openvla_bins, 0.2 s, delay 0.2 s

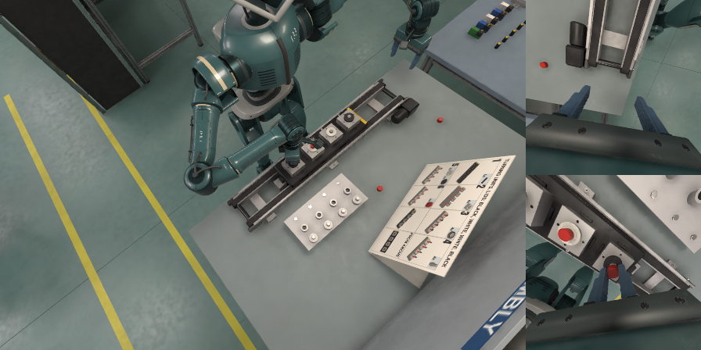R 109 -60 1000, 13 38 92, -1 92 -38, 19. L 534 -441 1057, 13 38 92, -62 -69 37, 80. Base. Camera 1943, -13 -38 -92

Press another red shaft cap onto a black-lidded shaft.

128 130 134 128 128 128 21 128 128 128 128 128 128 185 128 128 128
